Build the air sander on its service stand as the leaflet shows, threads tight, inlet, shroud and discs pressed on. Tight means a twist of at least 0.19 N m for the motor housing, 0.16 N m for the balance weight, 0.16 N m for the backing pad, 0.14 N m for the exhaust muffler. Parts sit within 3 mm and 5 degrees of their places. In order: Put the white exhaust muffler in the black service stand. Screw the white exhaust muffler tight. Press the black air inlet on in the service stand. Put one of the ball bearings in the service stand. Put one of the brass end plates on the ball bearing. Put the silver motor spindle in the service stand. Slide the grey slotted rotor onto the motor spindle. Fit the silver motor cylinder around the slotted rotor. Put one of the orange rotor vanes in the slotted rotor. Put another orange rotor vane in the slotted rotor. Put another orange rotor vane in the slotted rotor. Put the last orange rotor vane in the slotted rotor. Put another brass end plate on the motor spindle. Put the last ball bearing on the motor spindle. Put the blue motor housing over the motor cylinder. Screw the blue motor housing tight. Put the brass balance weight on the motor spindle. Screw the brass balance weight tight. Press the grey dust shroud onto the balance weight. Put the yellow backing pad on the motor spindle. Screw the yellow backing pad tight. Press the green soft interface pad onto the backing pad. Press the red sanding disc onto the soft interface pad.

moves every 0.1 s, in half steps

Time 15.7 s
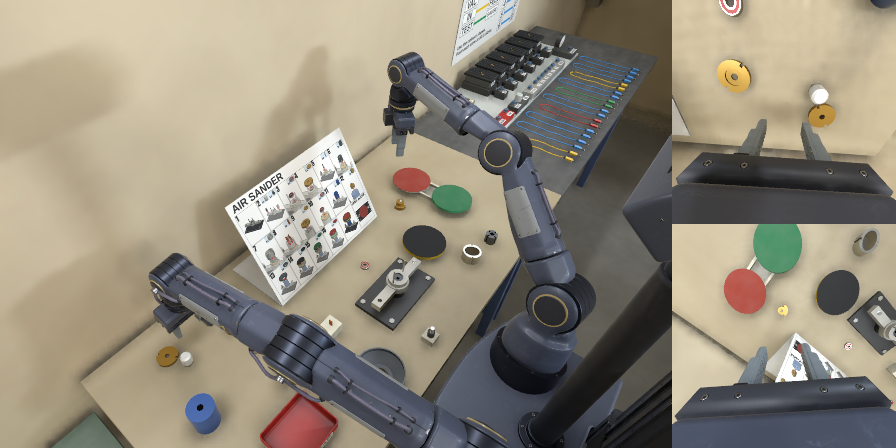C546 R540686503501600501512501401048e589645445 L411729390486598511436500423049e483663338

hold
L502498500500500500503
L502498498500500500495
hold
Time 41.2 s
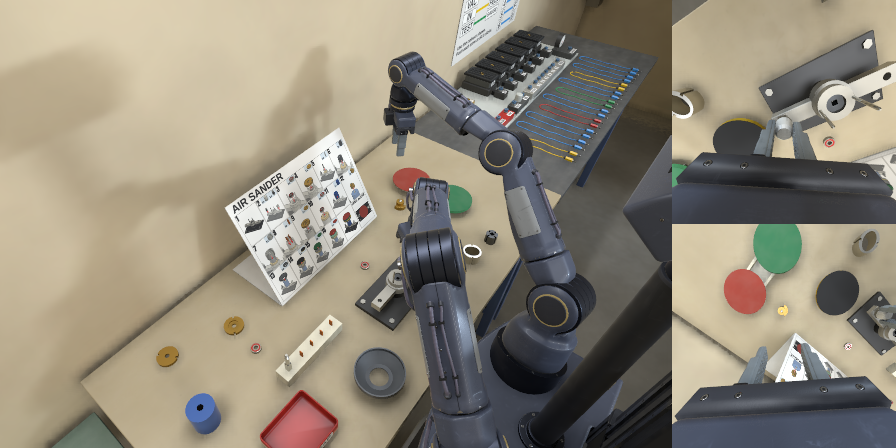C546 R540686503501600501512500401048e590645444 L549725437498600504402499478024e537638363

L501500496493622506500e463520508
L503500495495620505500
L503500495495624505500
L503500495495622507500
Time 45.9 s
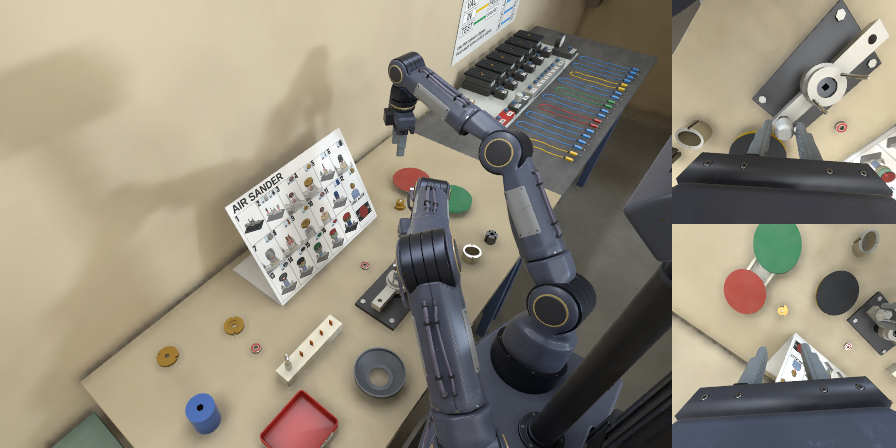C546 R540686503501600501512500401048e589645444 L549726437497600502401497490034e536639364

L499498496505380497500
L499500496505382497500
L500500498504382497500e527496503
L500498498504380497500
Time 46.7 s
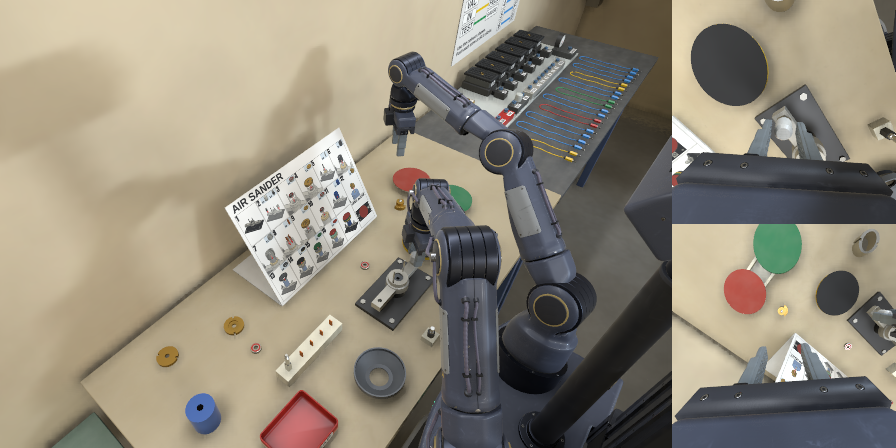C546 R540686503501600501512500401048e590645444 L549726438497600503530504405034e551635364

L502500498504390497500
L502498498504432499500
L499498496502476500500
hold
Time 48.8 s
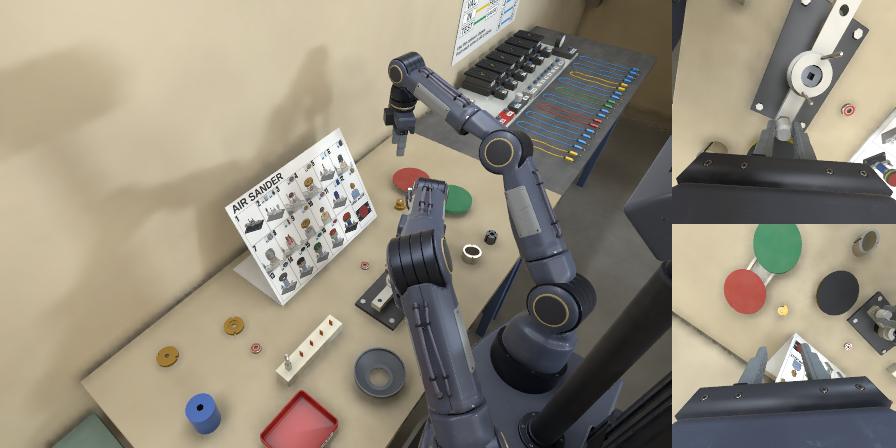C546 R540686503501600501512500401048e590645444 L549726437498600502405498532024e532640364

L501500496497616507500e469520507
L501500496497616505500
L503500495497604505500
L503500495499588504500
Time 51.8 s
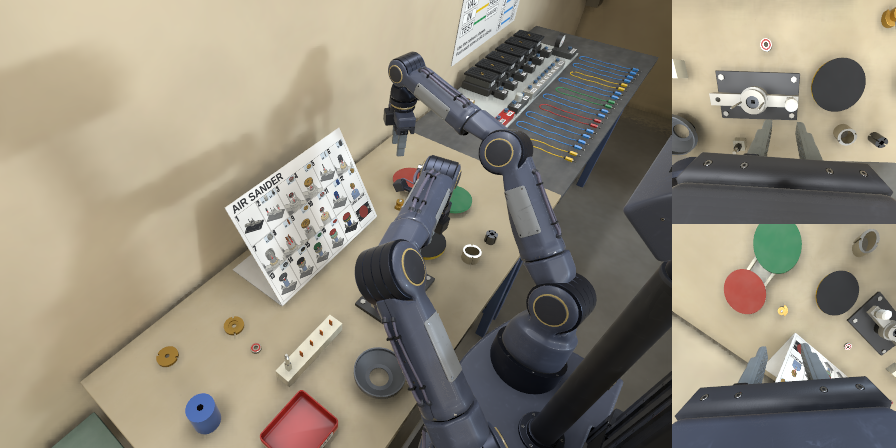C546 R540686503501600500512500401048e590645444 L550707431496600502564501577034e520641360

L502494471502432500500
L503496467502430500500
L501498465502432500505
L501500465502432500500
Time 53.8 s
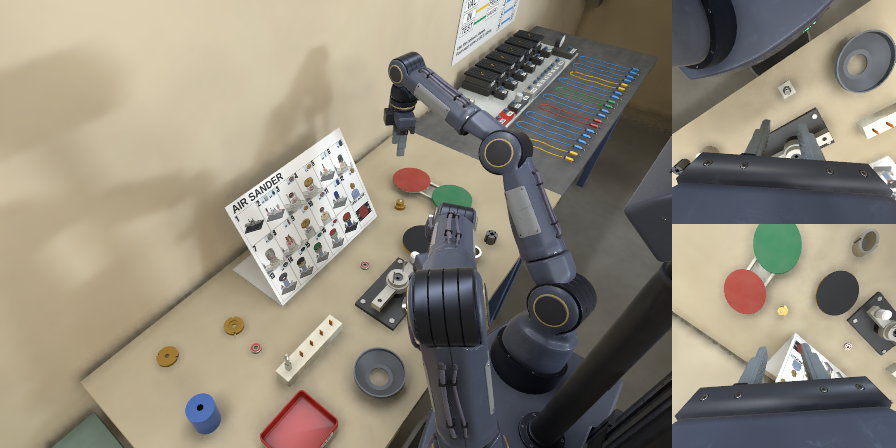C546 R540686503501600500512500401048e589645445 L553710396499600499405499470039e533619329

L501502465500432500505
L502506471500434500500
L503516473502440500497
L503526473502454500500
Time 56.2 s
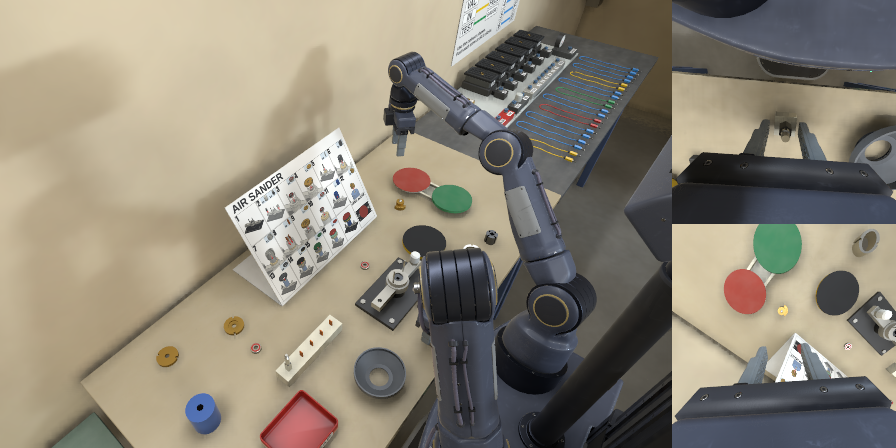C546 R540686503501600501512500401048e589645445 L555738389500600500436500423041e539621339

hold
L499498496500500500468
hold
hold
L502500498
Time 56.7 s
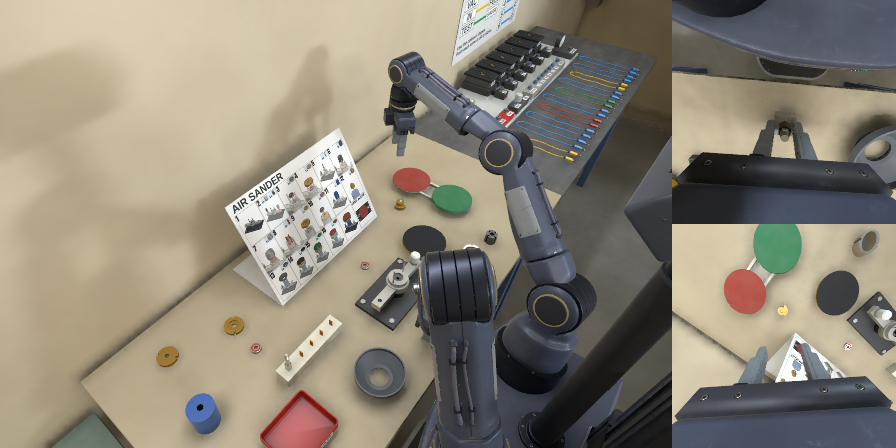C546 R540686503501600501512500401048e589645445 L554738389500600500436500423025e538621339

hold
hold
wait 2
L502474500
L500446502
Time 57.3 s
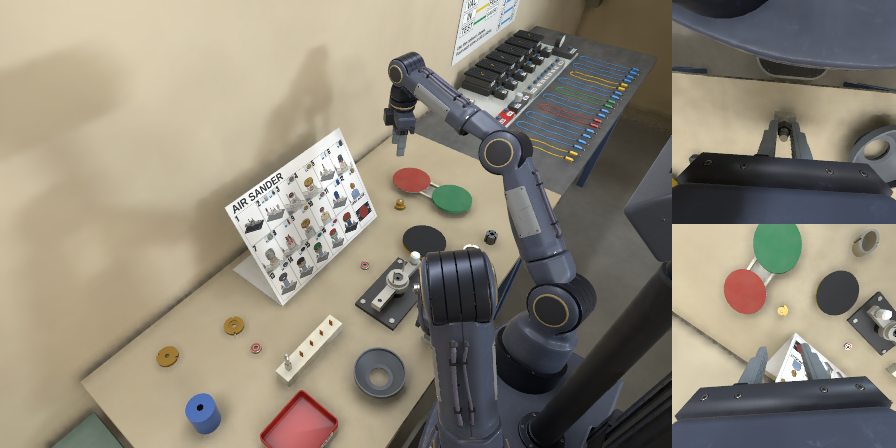C546 R540686503501600501512500401048e589645445 L555738389500600500436500423018e538620337

L486426511
L464422524
L436434538
L416450550
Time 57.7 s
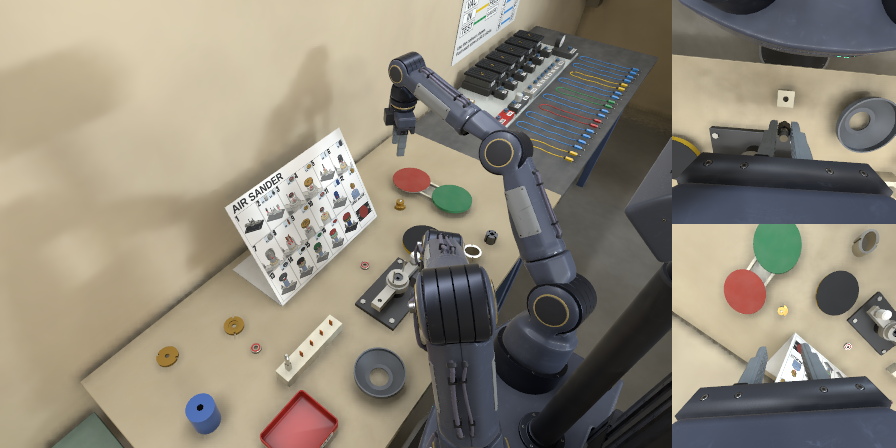C546 R540686503501600501512500401048e589645445 L550723393500600500436500423018e535619330

L405462554
L405470552
L423486543
L443504532500502502500
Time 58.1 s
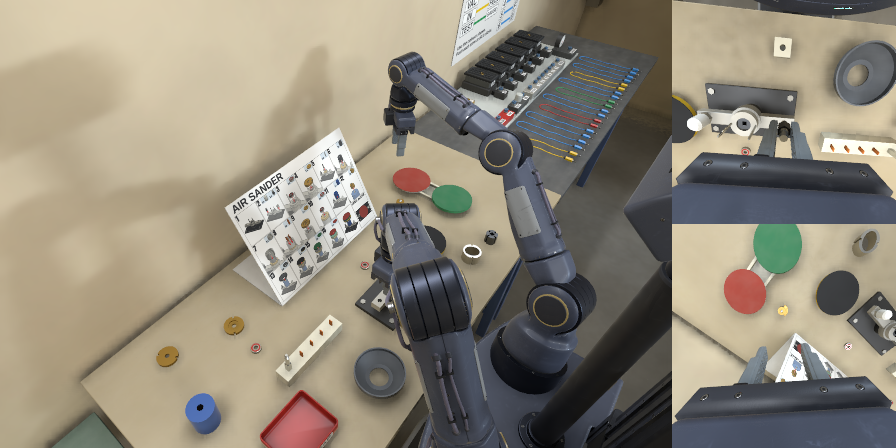C546 R540686503501600501512500401048e590645445 L528715406500600500436500423018e529622335

L469522517
L488532502
L497530496
L501522496
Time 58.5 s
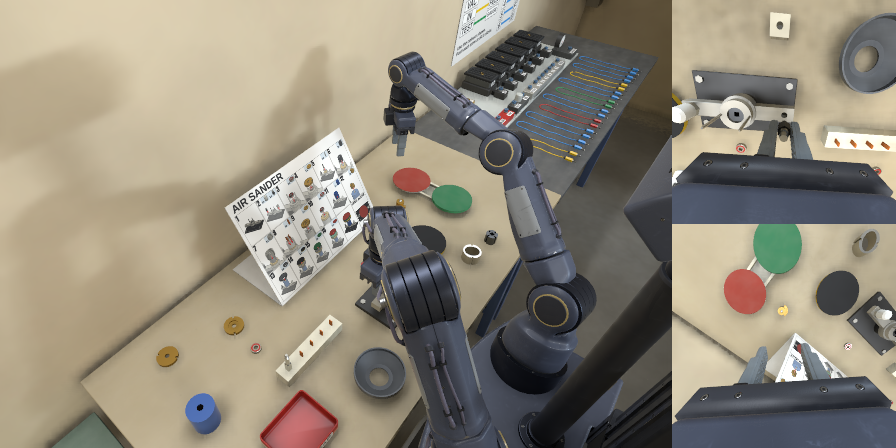C546 R540686503501600501512500401048e590645445 L524721408500600500435499424018e527624339

L502512498
hold
hold
hold
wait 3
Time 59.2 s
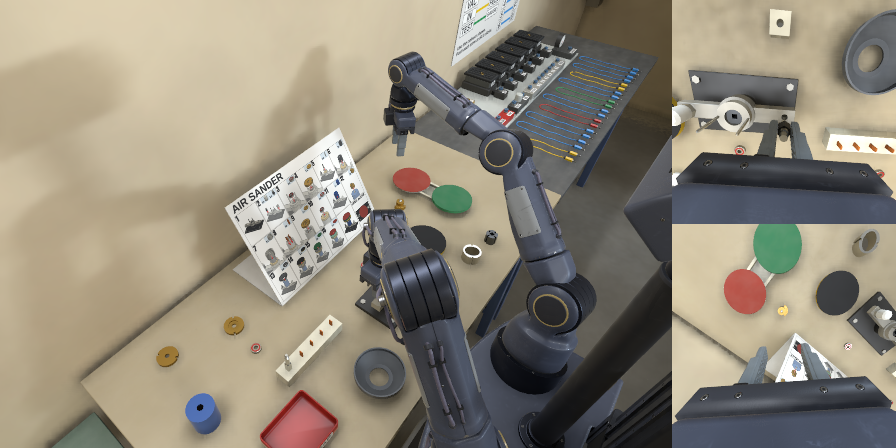C546 R540686503501600501512500401048e590645445 L524723408500600500435499424018e527625340

L503498495502500498500
L505500493501500496500
L504502491
L503506493e490504500
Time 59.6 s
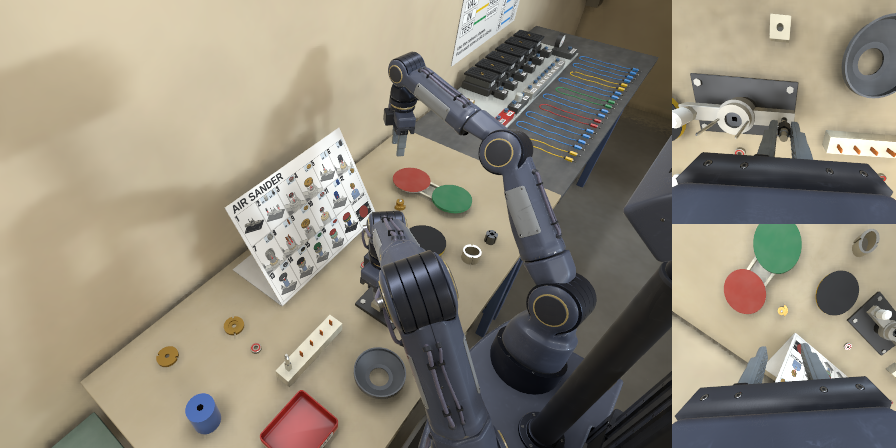C546 R540686503501600501512500401048e590645445 L525723407502600500435501424018e526625339

L503508495
L501510496
L502508498
L502508498
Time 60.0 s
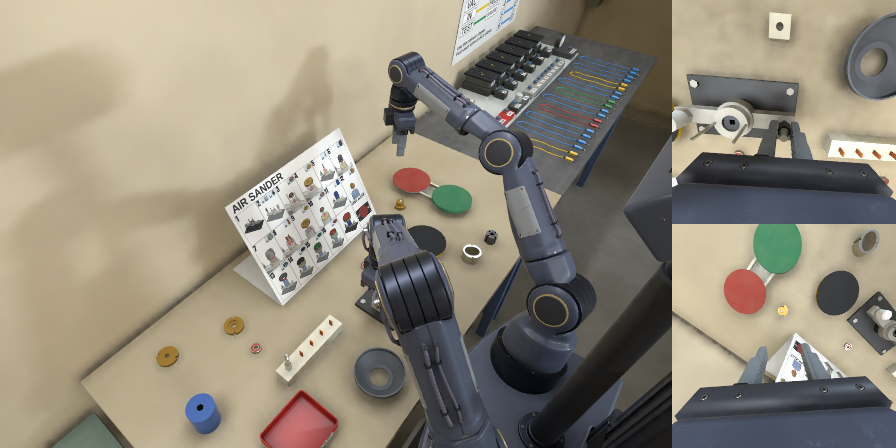C546 R540686503501600501512500401048e590645445 L525725407502600500435501424018e525625340

L502510498
L502510498
L500498498
hold
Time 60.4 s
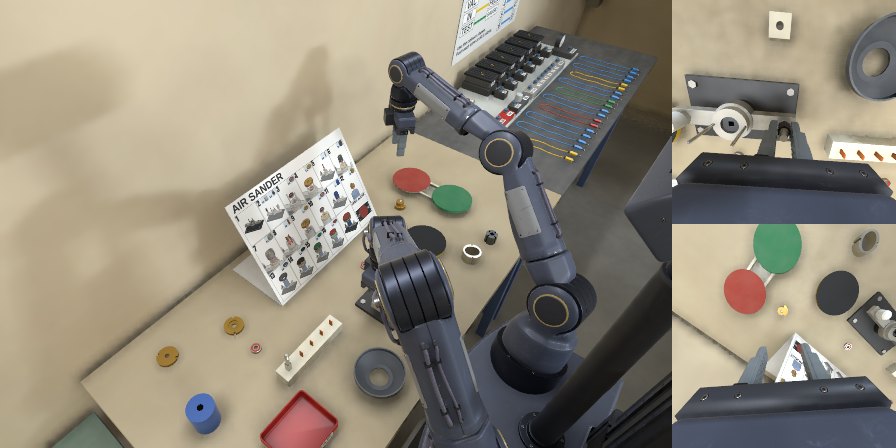C546 R540686503501600501512500401048e590645445 L525726407501600500435501424018e525626340

hold
hold
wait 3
L502500498500496500500
L500502498502490500500
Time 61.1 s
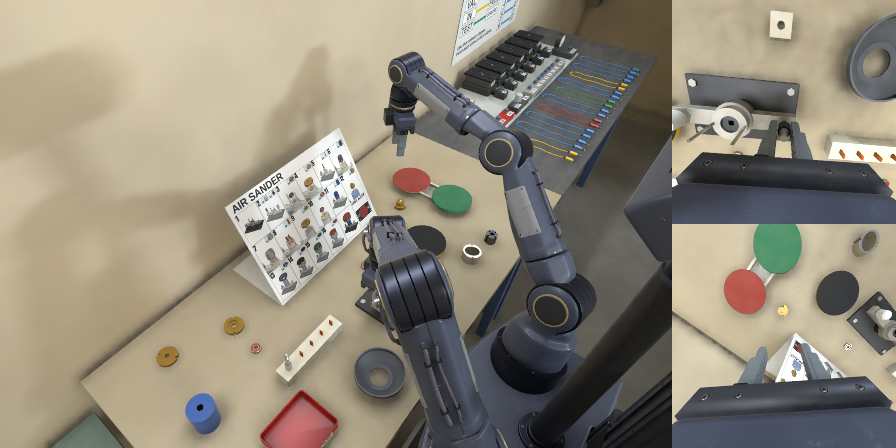C546 R540686503501600501512500401048e590645445 L525726407501600500437501422018e525626340

L498504498502488500500
L498504498500486500500
L498502498500486500500
L499502496500486500500
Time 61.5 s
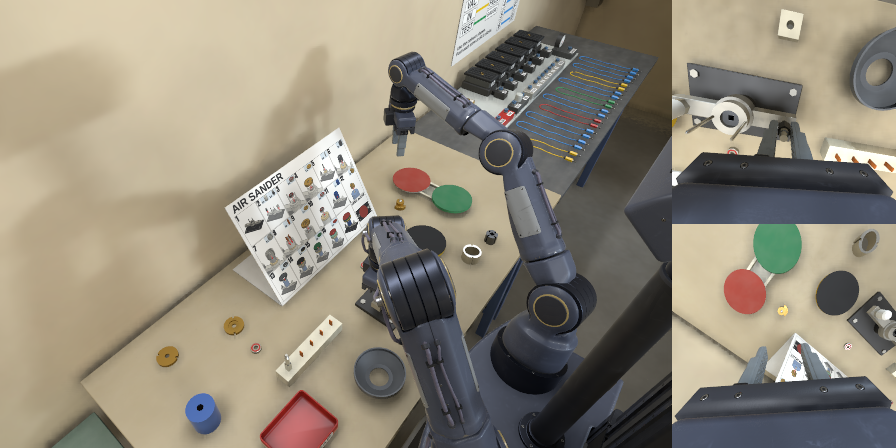C546 R540686503501600501512500401048e589645445 L525726407502600501445502416018e526625341

L499502496500486500500
L501504496500486500500
L501502496500486500500
L502502498500486500500
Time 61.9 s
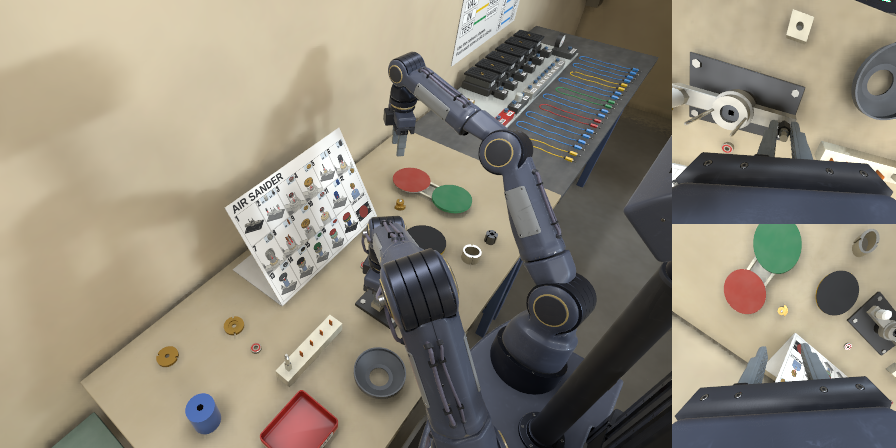C546 R540686503501600501512500401048e589645445 L525726407502600501454502411018e527625340

L502502500500490500500
hold
hold
L500504498
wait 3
L500502498
L498502498
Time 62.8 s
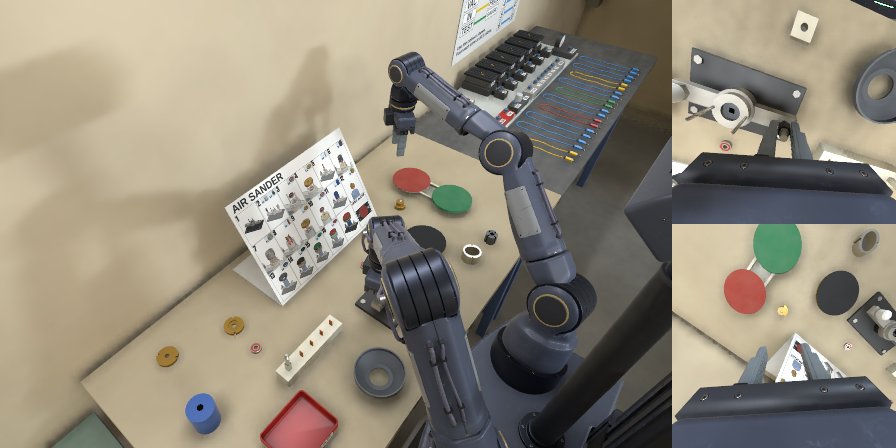C546 R540686503501600501512500401048e589645445 L525726407502600501457501410018e527625341

hold
L498502498
L499500496
L501500496
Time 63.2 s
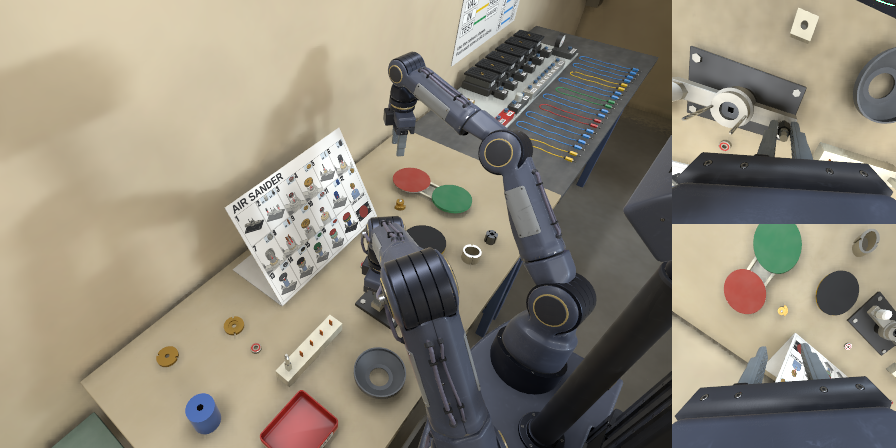C546 R540686503501600501512500401048e589645445 L524727407502600501457501410018e527625341

L501502496
L504504497
hold
L504502497
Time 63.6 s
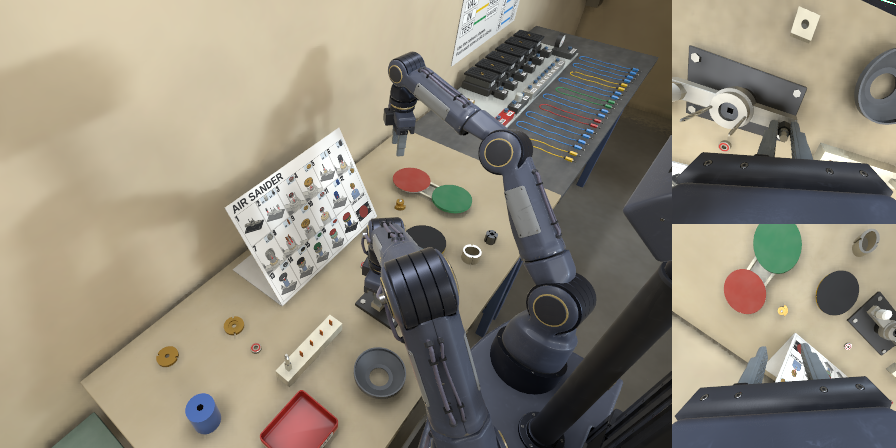C546 R540686503501600501512500401048e590645445 L525727408501600501457502410018e527625341

L502502498
L502504500
L502502498
hold
hold
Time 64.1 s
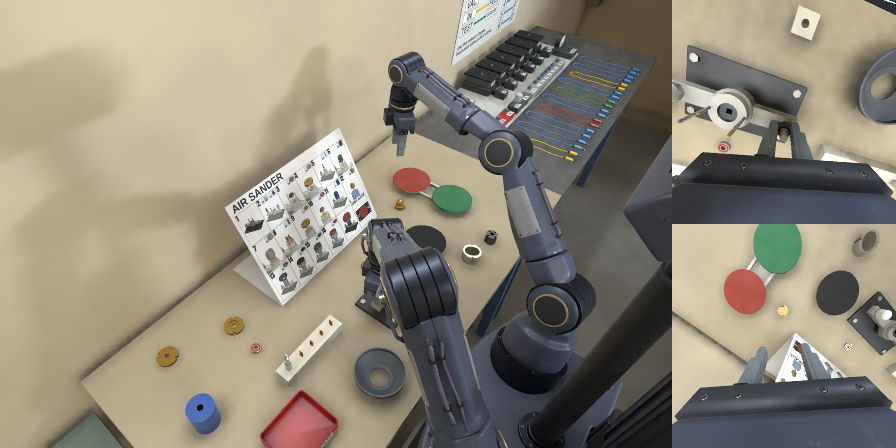C546 R540686503501600501512500401048e590645445 L525728408502600501457501410018e527626342

hold
L501500496499500496500
L501502496499502494500
L500506498
L500510498500500498500
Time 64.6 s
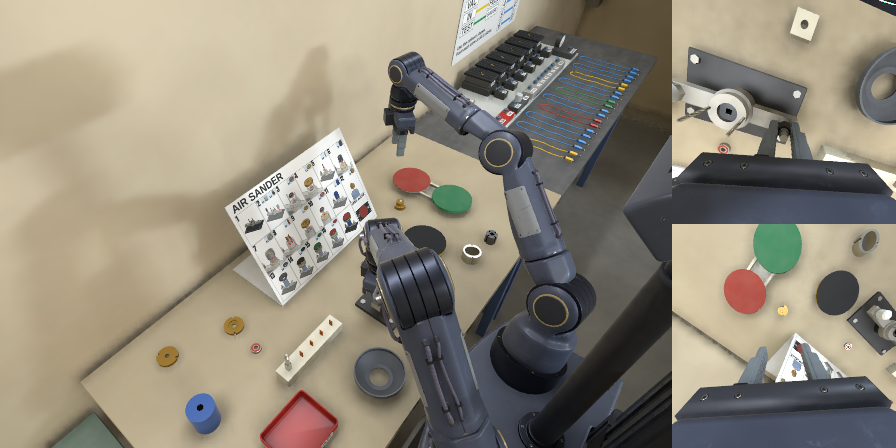C546 R540686503501600501512500401048e590645445 L524729408504600500456502410018e526626342

L500512498
L500498498500500500500
hold
hold
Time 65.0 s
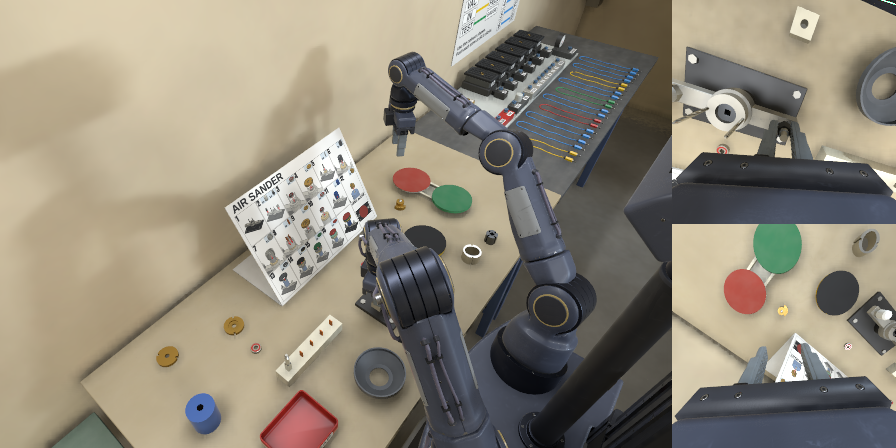C546 R540686503501600501512500401048e589645445 L524729408504600500456501410018e526626342

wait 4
L500496500
hold
hold
hold
L500498498
hold
L500498498500500500500
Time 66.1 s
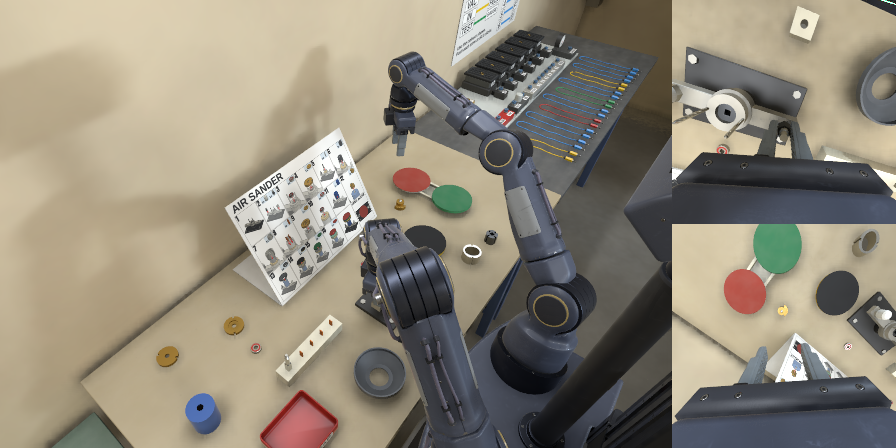C546 R540686503501600501512500401048e590645445 L525729408504600499456501410018e526626342

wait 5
L500498498500500500515
L500498498500500500510
hold
hold
hold
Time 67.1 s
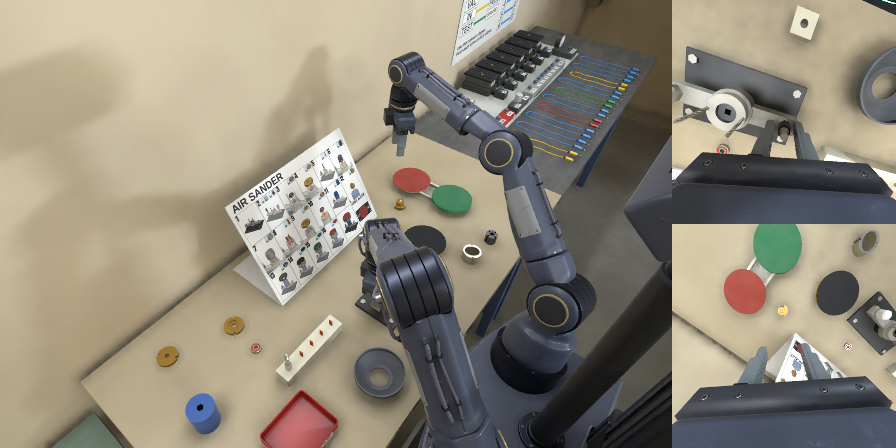C546 R540686503501600501512500401048e589645445 L524729408504600499456501410028e525626343

L501500496
R498502492 L501494496
R492520473 L502468498502498500500
R486540450 L502442498
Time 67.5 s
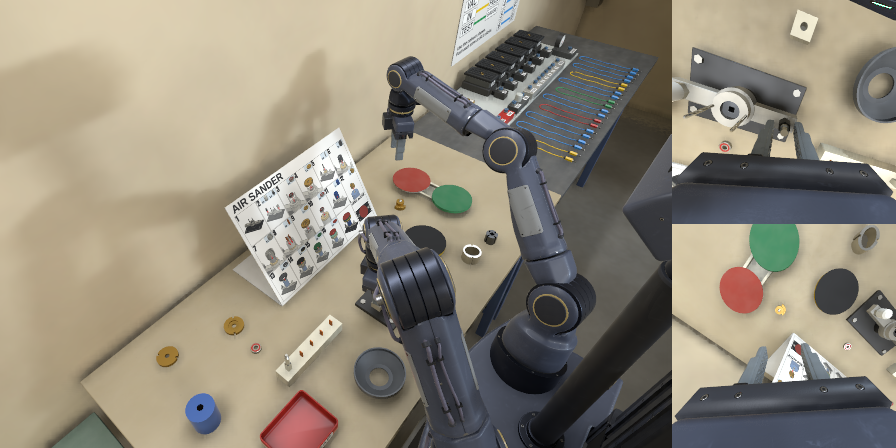C546 R539689500501600500512500401048e591643444 L524725408504600500456502410028e526626341

R479556429 L500424498
R473564420 L491420498500502500505
R470570412 L470430492
R468570415 L443452483501504504506
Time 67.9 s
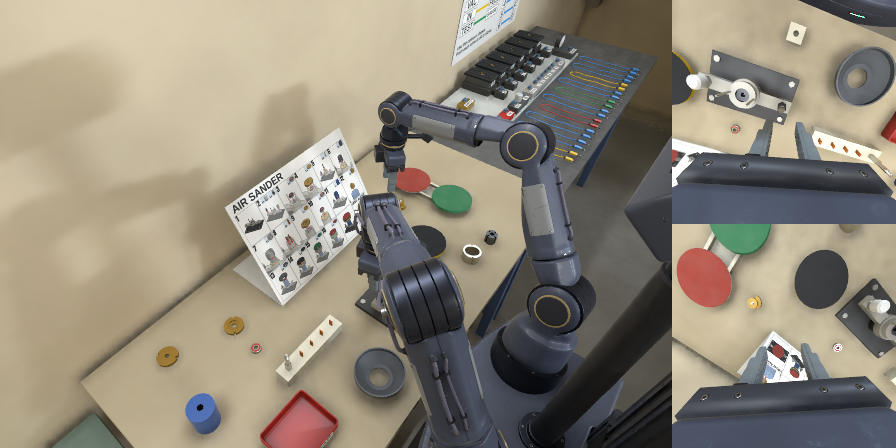C546 R533704483501600501512501401048e596636438 L520709407504600501455502411034e526622334

R464568417 L421486475503506505500
R464568417 L409510474505508505504
R466568417 L398524472504508507500
R469566419 L400526472504508507504
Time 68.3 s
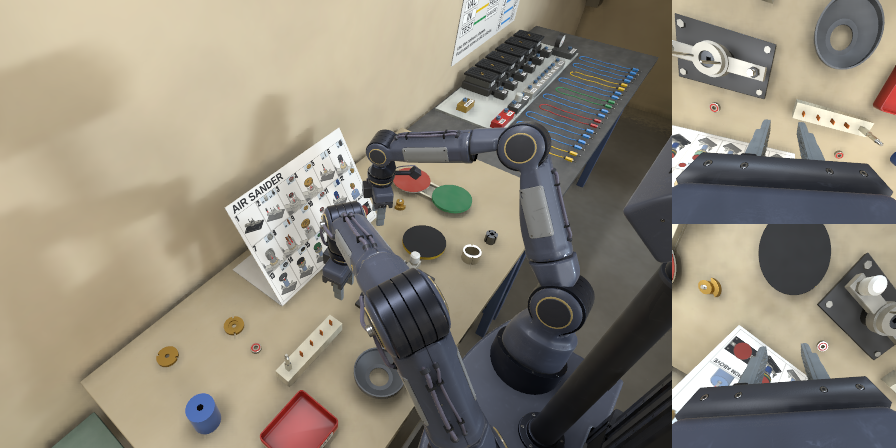C546 R525719466501600501512501401048e593634435 L500712402499600503450502413042e521623330

R467566419 L401524474504506507500
R467564419 L399522474506506507504
R473556428 L399520476506508507500
R482544441 L401518476504508507504
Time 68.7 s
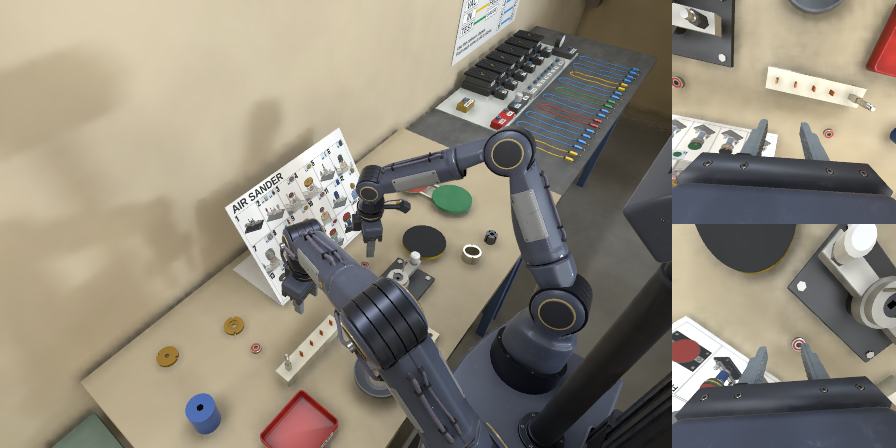C546 R519731452501600501512501401048e586636433 L480716397496600506446503416046e514626328

R488532453 L403520473504508509500
R492522469 L404522473506506509503
R495510485 L404524473506506507500
L402526471504508507504
